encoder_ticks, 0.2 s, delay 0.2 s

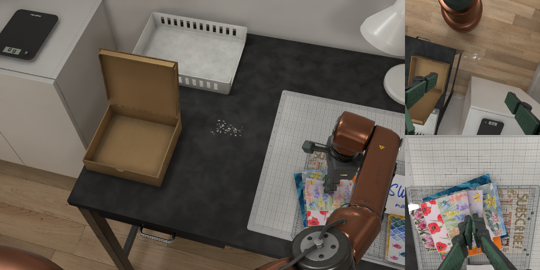R joints 85 73 -96 47 -67 76 -115, 680 -553 802, 0 0 -100, 97 25 0, 3. L joints 136 80 -87 105 129 -105 56, 520 279 1182, 0 0 -100, 0 100 0, 138. Torso joints 275. Camera 59 -431 1926, 52 19 -83, 28 -96 -5
3019,2874,961,2587,1290,2912,739,3,3591,2963,1053,3241,3517,848,2688,138,275

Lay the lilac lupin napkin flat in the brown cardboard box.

3032,2877,962,2585,1287,2925,740,6,3591,2963,1053,3241,3517,848,2688,138,275
